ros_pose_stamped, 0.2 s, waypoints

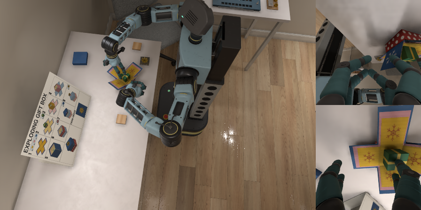R 484 82 890, 3 7 -100, -82 57 1, 112, tips 19 -67 131, 19 66 131, -19 66 131, -19 -66 131. L 317 182 902, -22 -68 -70, 95 -30 0, 38, tips 19 53 130, 19 -1 126, -19 -6 129, -19 6 129. Base. Camera 171 764 2118, 2 -37 -93, -99 -12 2
right_pose: {position: {x: 0.4839, y: 0.0824, z: 0.8895}, orientation: {x: -0.466, y: 0.884, z: 0.022, w: 0.028}}
right_gripper: {position: 0.1117}
right_thumb: {thumb_x: 0.0186, thumb_y: -0.0666, thumb_z: 0.1312}
right_index: {index_x: 0.0186, index_y: 0.0663, index_z: 0.1306}
right_middle: {middle_x: -0.0186, middle_y: 0.0657, middle_z: 0.1312}
right_ring: {ring_x: -0.0186, ring_y: -0.0665, ring_z: 0.1309}
left_pose: {position: {x: 0.3173, y: 0.1823, z: 0.9025}, orientation: {x: 0.743, y: 0.546, z: -0.313, w: 0.228}}
left_gripper: {position: 0.0376}
left_thumb: {thumb_x: 0.0189, thumb_y: 0.0529, thumb_z: 0.1301}
left_index: {index_x: 0.0186, index_y: -0.0009, index_z: 0.1263}
left_middle: {middle_x: -0.0186, middle_y: -0.0061, middle_z: 0.1290}
left_ring: {ring_x: -0.0186, ring_y: 0.0064, ring_z: 0.1289}
base: {forward: 0.0000, left: 0.0000, turn_left: 0.000}

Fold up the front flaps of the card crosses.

right_pose: {position: {x: 0.4850, y: 0.0820, z: 0.8889}, orientation: {x: -0.465, y: 0.884, z: 0.019, w: 0.031}}
right_index: {index_x: 0.0186, index_y: 0.0642, index_z: 0.1322}
right_middle: {middle_x: -0.0186, middle_y: 0.0656, middle_z: 0.1315}
right_ring: {ring_x: -0.0186, ring_y: -0.0664, ring_z: 0.1309}
left_pose: {position: {x: 0.3311, y: 0.1734, z: 0.9118}, orientation: {x: 0.743, y: 0.545, z: -0.313, w: 0.230}}
left_gripper: {position: 0.0377}
left_thumb: {thumb_x: 0.0194, thumb_y: 0.0524, thumb_z: 0.1301}
left_index: {index_x: 0.0186, index_y: -0.0012, index_z: 0.1265}
left_middle: {middle_x: -0.0186, middle_y: -0.0008, middle_z: 0.1268}
left_ring: {ring_x: -0.0186, ring_y: 0.0010, ring_z: 0.1267}
base: {forward: -0.0001, left: 0.0002, turn_left: 0.000}
